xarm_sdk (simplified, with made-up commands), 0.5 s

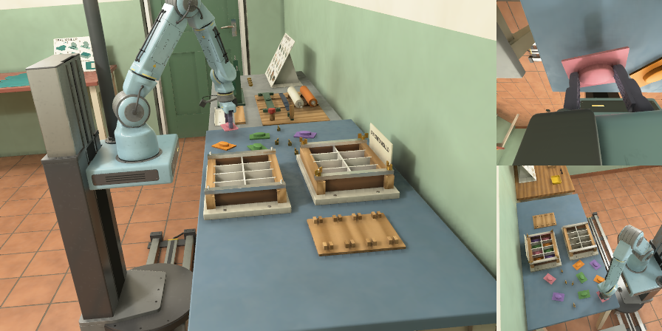R 391 206 53, 1 0 -100, 23 -97 1, 45. Base. Camera 404 -1569 603, 3 92 -39, 100 -6 -7
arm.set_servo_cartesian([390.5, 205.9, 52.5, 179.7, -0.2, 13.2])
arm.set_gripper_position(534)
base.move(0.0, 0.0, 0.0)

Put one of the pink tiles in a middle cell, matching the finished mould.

arm.set_servo_cartesian([409.7, 115.2, 106.4, 179.8, -0.5, -5.5])
arm.set_gripper_position(420)
